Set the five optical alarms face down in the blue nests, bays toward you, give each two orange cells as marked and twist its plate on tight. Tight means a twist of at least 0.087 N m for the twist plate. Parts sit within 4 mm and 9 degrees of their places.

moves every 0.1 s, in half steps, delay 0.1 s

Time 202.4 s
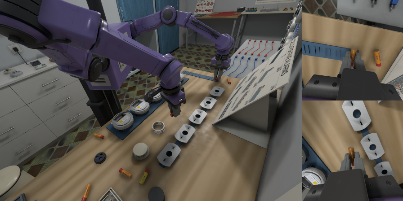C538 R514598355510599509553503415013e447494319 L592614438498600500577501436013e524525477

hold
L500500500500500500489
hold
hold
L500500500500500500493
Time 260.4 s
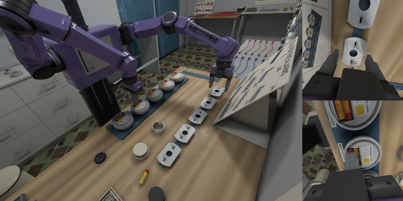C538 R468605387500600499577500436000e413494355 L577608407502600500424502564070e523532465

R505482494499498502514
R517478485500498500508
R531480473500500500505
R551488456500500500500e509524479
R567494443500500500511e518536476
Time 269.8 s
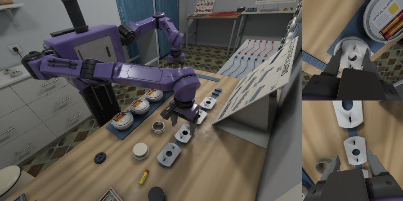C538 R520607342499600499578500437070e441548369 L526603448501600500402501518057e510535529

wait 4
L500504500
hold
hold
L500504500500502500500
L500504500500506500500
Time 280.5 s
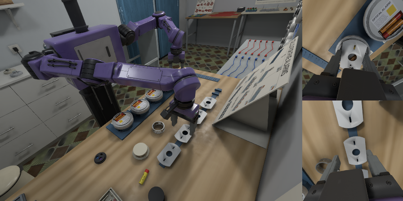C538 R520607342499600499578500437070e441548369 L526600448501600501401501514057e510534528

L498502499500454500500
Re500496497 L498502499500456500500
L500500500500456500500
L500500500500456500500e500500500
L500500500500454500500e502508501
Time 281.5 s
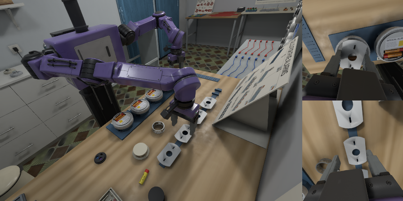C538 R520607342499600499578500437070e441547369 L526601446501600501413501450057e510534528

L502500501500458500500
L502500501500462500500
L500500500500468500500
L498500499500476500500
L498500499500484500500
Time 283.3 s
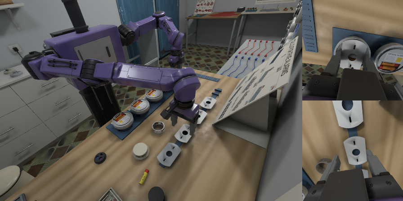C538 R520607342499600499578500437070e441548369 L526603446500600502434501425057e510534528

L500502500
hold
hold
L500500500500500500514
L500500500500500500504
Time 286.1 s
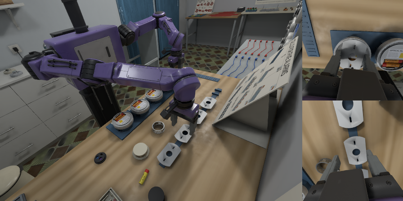C538 R519607342499600499578500437070e441548369 L526603446500600502425501434057e510534528

L500504500500510500500e500500500
L500504500500516500500
L500504500500520500500
L500502500500522500500
L500502500500518500500
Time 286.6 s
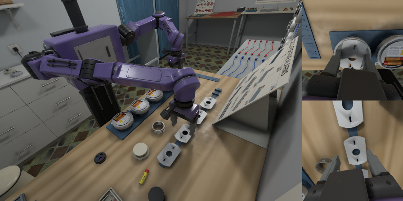C538 R519607342499600499578500437070e441548369 L526603446501600502420501440057e510534528

hold
hold
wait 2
L500502500500506500500
L500502500500510500500
L500502500500518500500
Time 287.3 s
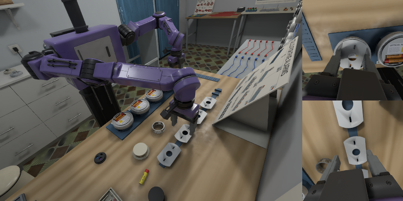C538 R519607342499600499578500437070e441548369 L526603446501600502416501446057e510535528

L500502500500520500500
L500502500500520500500
L499502502500516500500
hold
L499502502500506500500
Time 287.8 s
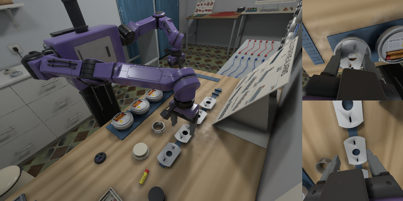C538 R520607342499600499578500437070e441548369 L526603447501600501410501456057e510535528

hold
hold
L500502500500506500500
L500502500500510500500
L500502500500518500500
L500502500500522500500
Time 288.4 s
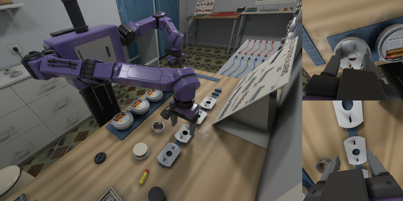C538 R519607342499600499578500437070e441548369 L526603447501600501409501460057e510535528

L500502500500520500500
L500502500500516500500
L500502500500510500500
hold
hold
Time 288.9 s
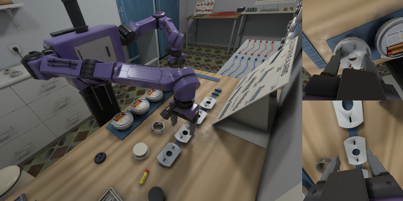C538 R520607342499600499578500437070e441548369 L526603447501600501405501470057e510535528

hold
L500502500500506500500
L500502500500510500500
L500502500500518500500
L500502500500522500500
L500502500500522500500
L500502500500518500500
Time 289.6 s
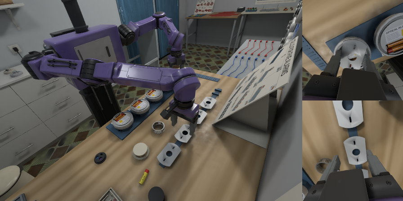C538 R519607342499600499578500437070e441548369 L526603447501600501402501478057e510535528

hold
hold
hold
hold
L500500500500506500500
L500500500500510500500
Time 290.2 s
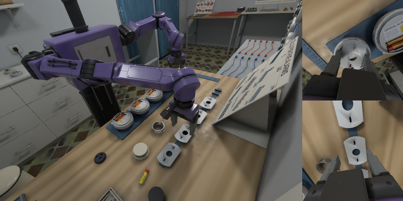C538 R519607342499600499578500437070e441548369 L526603447501600501401501484057e510535528

L500500500500518500500
L500498500500522500500
L500498500500522500500
L500496500500516500500
L500496500500510500500
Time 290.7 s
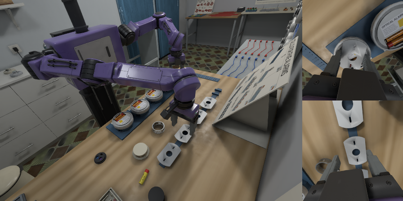C538 R520607342499600499578500437070e441548369 L526603448501600501400501495057e510535528

hold
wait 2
L500498500500506500500
L500498500500510500500
L500498500500516500500
L502498501501520498500
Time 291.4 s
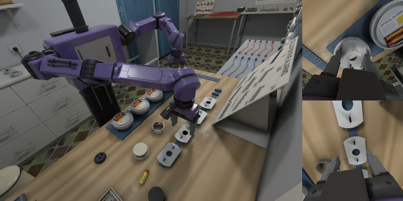C538 R520607342499600499578500437070e441548369 L526603448501600501400501499057e510535528

L502500501501520498500
L502500501500516500500
L502500501500512500506
hold
hold
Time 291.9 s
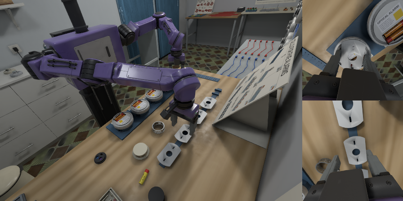C538 R519607342499600499578500437070e441548369 L526603448501600501400501508059e510535528

L502500501501506498506
hold
hold
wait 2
L501500498498506499500
L501500498498510499500
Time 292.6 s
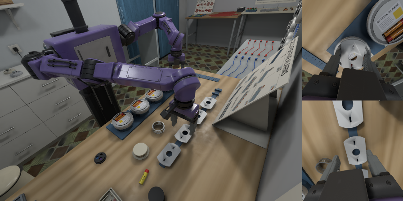C538 R519607342499600499578500437070e441548369 L526603448501600501400501509060e510535528

L500500500498516499500
L500502500500522500506
L502502501500522500500
L500502503500520500506
L500500503500514500506
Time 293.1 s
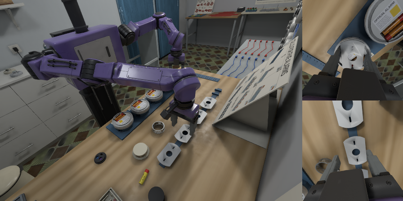C538 R520607342499600499578500437070e441548369 L526603448501600500401501517062e510535528

L500500503501510498506
hold
L500500503501506498506
hold
hold
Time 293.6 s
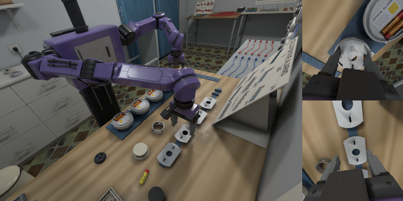C538 R520607342499600499578500437070e441548369 L526603448502600500402501520064e510536528

hold
L500500503500504500500
L500500503502500501500
L500502503502492501500
L499502502503486500500
L500502500501478498500
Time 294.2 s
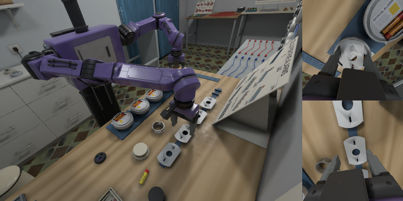C538 R520607342499600499578500437070e441548369 L526603448501600501401501516063e510535528

L498502499501476498500
L500502500500474500506
L500502500500474500500
L500502500500478500506
L500502500500484500506
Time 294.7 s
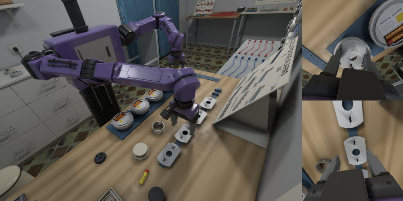C538 R520607342499600499578500437070e441548369 L526603448501600501400501500058e510535528

hold
L500502500500496500506
hold
hold
L500502500500496500492
L500502500500492500500
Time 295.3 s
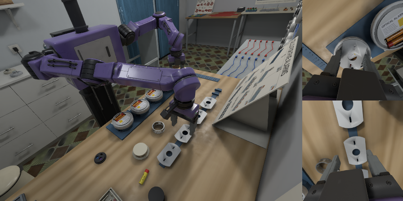C538 R520607342499600499578500437070e441548369 L526603448501600501400501495057e510535528

L500502500500484500500
L500502500500478500500
L500502500500472500500
L500502500500470500500
L500502500500468500500
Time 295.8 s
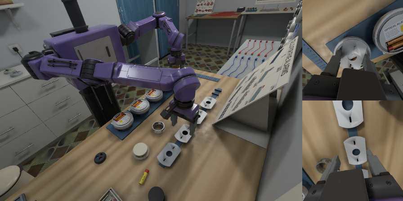C538 R519607342499600499578500437070e441548369 L526603447501600501402501482057e510534528

L497502500500468500500e500506503
Re500494497 L497502500500468500500e500508503
L500502500500468500500
L500502500500474500500
L500502500500480500500
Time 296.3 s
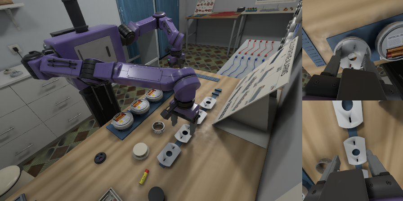C538 R520607342499600499578500437070e441547369 L526603447501600502408501461057e510535528

hold
hold
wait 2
L498502499500496500500
L497502500500490500500
L497502500500480500500
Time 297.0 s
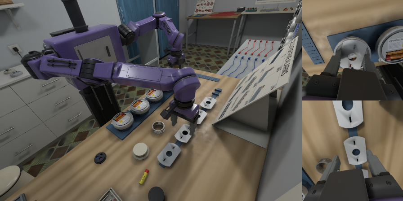C538 R520607342499600499578500437070e441547369 L526603447501600502411502454057e510535528

L497502500500472500500
L499502502500464500500
L499502502500462500500
L499502502500460500500
L499502502500460500500
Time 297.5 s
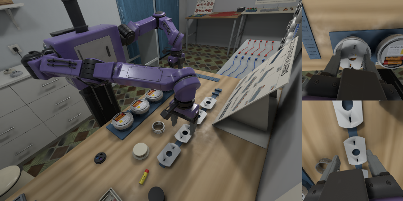C538 R520607342499600499578500437070e441547369 L526603446501600502421502438057e510535528

L499502502500460500500
L499502502500460500500
L497502500500460500500
L497502500500460500500
L497500500500464500500
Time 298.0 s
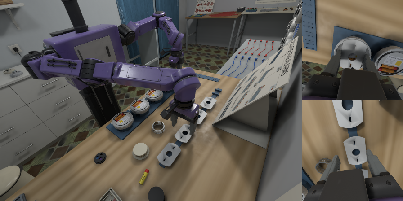C538 R520607342499600499578500437070e441547369 L527603446500600502444502417057e510534528

L499498502500470500500
L500494500
L500490500500490500500
L500490500
L498490499
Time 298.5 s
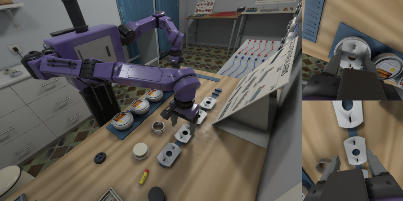C538 R520607342499600499578500437070e441547369 L527603446500600502458502409057e510534528

hold
hold
hold
hold
L499500502500504500500
L499498502500510500500
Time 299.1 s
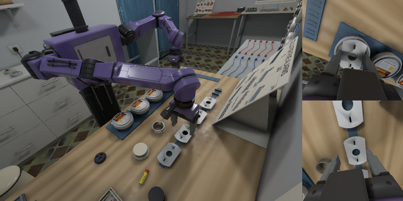C538 R520607342499600499578500437070e441547369 L527601446500600502459501409057e510533528

L500496500500518500500
L500496500500526500500
L501496498500536500500
L498496499500542500500
L500498500500546500500
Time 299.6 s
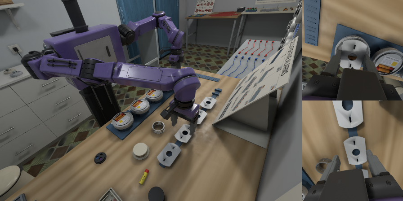C538 R520607342499600499578500437070e441547369 L527601446500600502442501419057e510534528

L500498500500546500500
L500500500500546500500
L500500500500546500500
L500500500500548500500
L500500500500548500500
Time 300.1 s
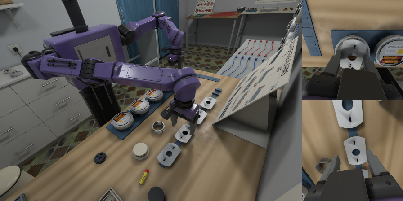C538 R520607342499600499578500437070e441547369 L526601446500600502420501440057e510534529

L500500500500548500500
L499500502500546500500
L502500501500544500500
L502498501500538500500
L500498500500530500500
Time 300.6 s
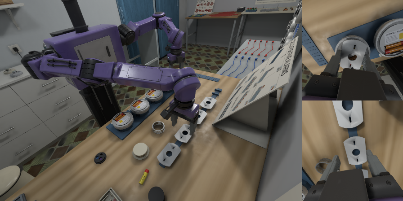C538 R520607342499600499578500437070e441547369 L526601447501600501405501469057e510535529

L500498500500520500500
L498500499500512500500
L500500500
hold
hold
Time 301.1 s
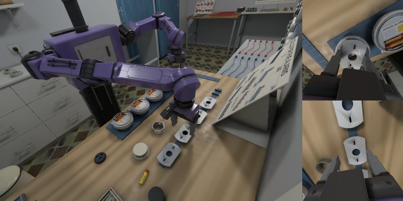C538 R520607342499600499578500437070e441547369 L526601448501600501402501481057e510535529

L499500502500500500506
L497502500
L497504500
L498506499
L500508500
L500510500
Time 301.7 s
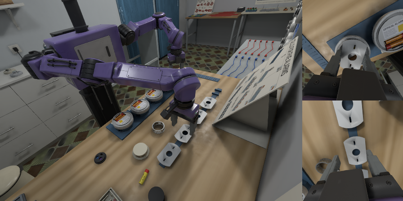C538 R520607342499600499578500437070e441547369 L526601448501600501402501481057e510535529

L500510500
L500508497
L500506497
L500504497
hold
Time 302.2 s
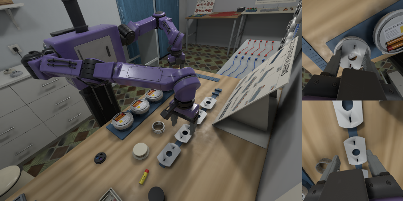C538 R520607342499600499578500437070e441547369 L526603447501600501402501481057e510534528

hold
hold
L500500500500504500500
L500500500500508500500
L500500500500514500500
L500500500500520500500e500506500
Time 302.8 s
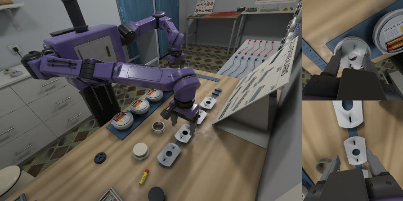C538 R520607342499600499578500437070e441547369 L526603447501600501401501484057e510534528

L500502500500526500500e500506500
L500502500500528500500e500506500
L500502500500528500500e501502498
L501502498500526500500e501500498
Re500494497 L501502498500522500500
